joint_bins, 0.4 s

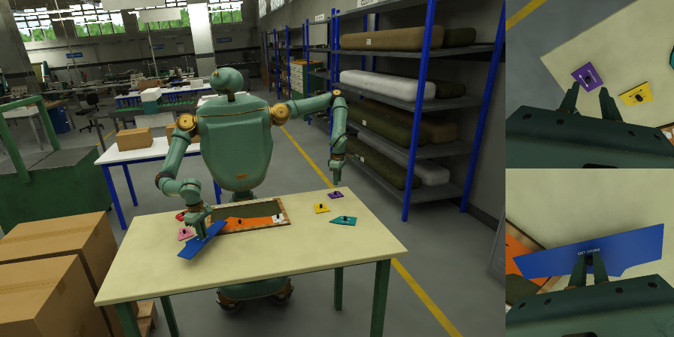R joints 48 26 -40 86 90 -125 23, 526 -206 62, 7 7 -100, 82 -57 2, 13. L joints 33 103 -60 123 100 -67 94, 276 473 89, 0 0 -100, 76 -65 0, 37. Torso joints 369. Base. Camera 1559 -68 768, -92 9 -39, 13 99 -9

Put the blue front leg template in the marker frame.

117 126 116 166 143 111 116 0 128 128 128 128 128 128 128 86 128 128 128 128
